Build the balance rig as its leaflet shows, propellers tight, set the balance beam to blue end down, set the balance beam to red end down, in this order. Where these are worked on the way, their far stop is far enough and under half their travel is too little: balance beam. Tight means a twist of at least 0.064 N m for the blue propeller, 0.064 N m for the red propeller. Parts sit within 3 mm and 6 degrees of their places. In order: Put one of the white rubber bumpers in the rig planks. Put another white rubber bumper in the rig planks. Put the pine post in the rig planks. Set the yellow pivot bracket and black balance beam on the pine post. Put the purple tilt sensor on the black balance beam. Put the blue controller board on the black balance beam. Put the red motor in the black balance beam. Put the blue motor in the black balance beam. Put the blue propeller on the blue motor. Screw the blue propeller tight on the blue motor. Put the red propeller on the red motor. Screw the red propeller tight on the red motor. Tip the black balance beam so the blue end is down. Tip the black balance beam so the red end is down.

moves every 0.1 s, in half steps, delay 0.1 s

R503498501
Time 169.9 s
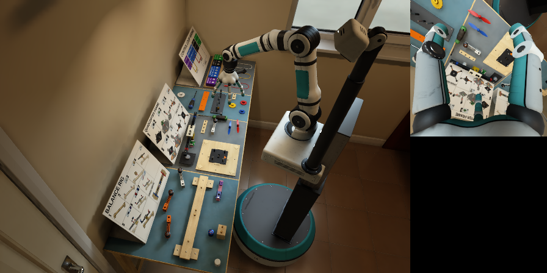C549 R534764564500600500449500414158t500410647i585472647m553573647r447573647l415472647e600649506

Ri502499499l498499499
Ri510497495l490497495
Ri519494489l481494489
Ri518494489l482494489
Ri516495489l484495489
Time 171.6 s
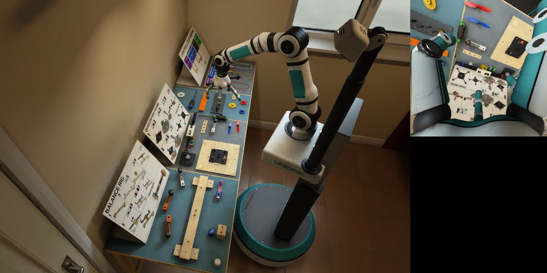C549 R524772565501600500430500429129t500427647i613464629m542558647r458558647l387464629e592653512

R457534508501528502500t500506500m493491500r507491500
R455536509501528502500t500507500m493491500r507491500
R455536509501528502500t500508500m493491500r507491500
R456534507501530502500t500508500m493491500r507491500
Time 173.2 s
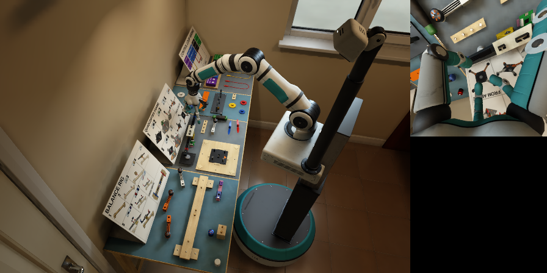C549 R485811572501600500400501503045t500469635i613463629m518524632r482524632l387463629e556688528

R491516500500506500500t500500498m501501501r499501501
Rt500500498i498501501m499499500r501499500l502501501
Rt500499499i500500499m501502501r499502501l500500499
Rt500500499i501500500m500499500r500499500l499500500
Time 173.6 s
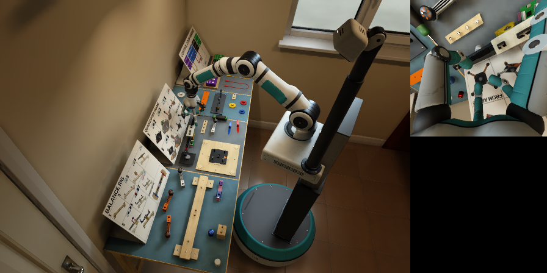C549 R483815572501600500400501506041t500470632i611464631m516523631r484523631l389464631e554692529

Rt500499500m502502501r499502501
Rm501501501r499501501
hold
R504496500
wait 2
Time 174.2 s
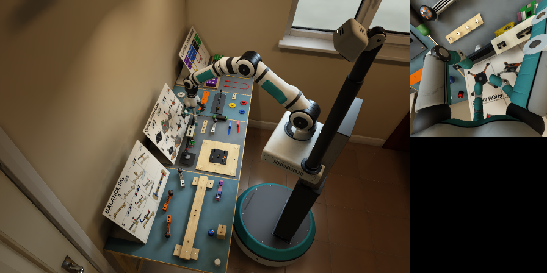C549 R483814572501600500400501506044t500470632i613464629m518524633r483524633l387464629e554692529

R503498501
hold
R503500501
R503504501
R502512499
R503522496
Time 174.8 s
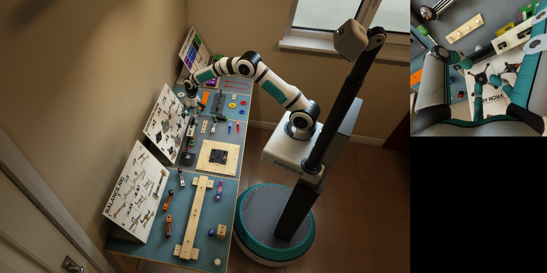C549 R483815572501600500400501506044t500470632i613464629m518524633r483524633l387464629e554692529

R503530496
R504534495
R503534496
R505536497
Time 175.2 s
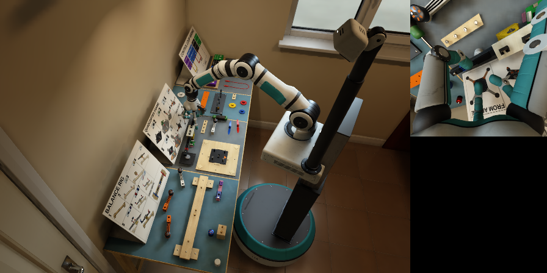C549 R483822571501600500400501506044t500469632i613464629m518524633r483524633l387464629e552696530

R504538500
R503540501
R503540501
R503538501
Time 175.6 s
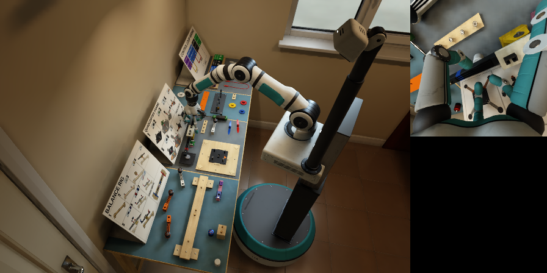C549 R483831571501600500400501506044t500469632i613464629m518524633r482524633l387464629e550702531

R503534501501500502500
R504530498
R504526498
R502520499
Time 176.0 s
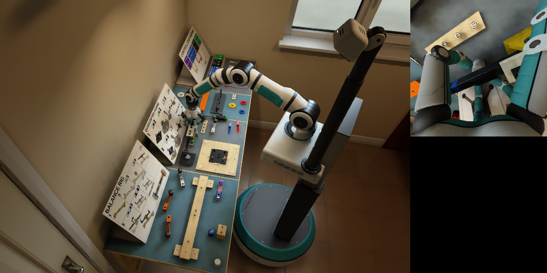C549 R483839571500600500400500506044t500469632i613464629m518524633r482524633l387464629e548707532

R499512503
R501506502
hold
R503498501r500501500
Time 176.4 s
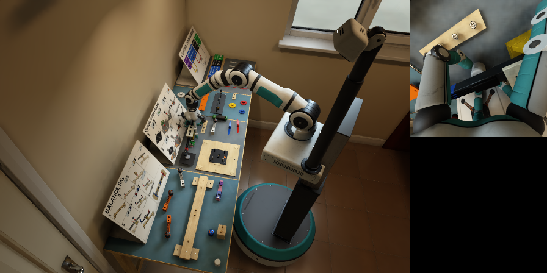C549 R483842571500600500400500506044t500469632i613464629m518524633r482524633l387464629e547710532

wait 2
R502502499
R501504497
hold
Rr499502500
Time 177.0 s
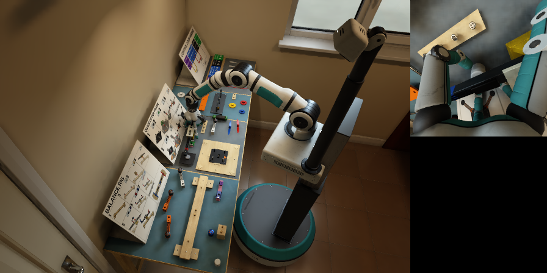C549 R483843571500600501400500506044t500469632i613464629m518524633r483524632l387464629e547710532

hold
Rr499502501
Rm499498500r501499501
Rt500503500m497496500r503497500
Rr503496500
Rm497496500r503496500
Rt500504500m497496500r503496500
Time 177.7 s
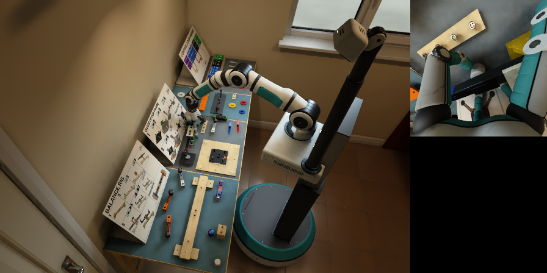C549 R483843571500600500400500506038t500472632i613464629m515521633r484522633l387464629e547710532

Rt500505500m497496500r503496500
Rm497496500r503496500
Rt500504500m497496500r503496500
Rt500504500m497496500r503496500
